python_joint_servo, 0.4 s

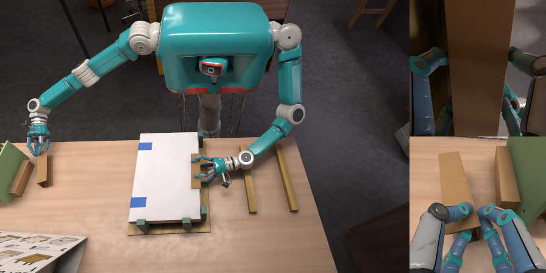R joints -6 58 17 25 -41 63 -150, 289 -792 50, 90 4 -42, -27 -72 -64, 12, tips 0 -16 124, 8 0 124, 0 9 125, -10 0 125. L joints 33 17 -59 73 -48 28 -54, 421 -91 67, 14 -98 -15, 72 -1 69, 77, tips 0 48 123, 43 0 123, 0 -43 123, -47 0 123. Torso joints 572. Base. Camera 854 -97 955, -57 5 -82, 6 100 2
right.servo_j([-0.101, 1.009, 0.303, 0.441, -0.714, 1.103, -2.626])
right.gripper.move(0.012)
right.move_thumb(0.000, -0.016, 0.124)
right.move_index(0.008, 0.000, 0.124)
right.move_middle(0.000, 0.009, 0.125)
right.move_ring(-0.010, 0.000, 0.125)
left.servo_j([0.578, 0.296, -1.023, 1.277, -0.835, 0.483, -0.950])
left.gripper.move(0.077)
left.move_thumb(0.000, 0.048, 0.123)
left.move_index(0.043, 0.000, 0.123)
left.move_middle(0.000, -0.043, 0.123)
left.move_ring(-0.047, 0.000, 0.123)
torso.move(0.572)
base.move(0.000, 0.000, 0.000)

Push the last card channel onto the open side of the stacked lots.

right.servo_j([-0.097, 1.010, 0.302, 0.436, -0.714, 1.105, -2.627])
right.gripper.move(0.000)
right.move_thumb(0.000, 0.012, 0.104)
right.move_index(-0.028, 0.000, 0.088)
right.move_middle(0.000, -0.029, 0.088)
right.move_ring(0.028, 0.000, 0.088)
left.servo_j([0.580, 0.292, -1.025, 1.276, -0.836, 0.477, -0.948])
left.gripper.move(0.104)
left.move_thumb(0.000, 0.060, 0.123)
left.move_index(0.060, 0.000, 0.123)
left.move_middle(0.000, -0.061, 0.123)
left.move_ring(-0.060, 0.000, 0.123)
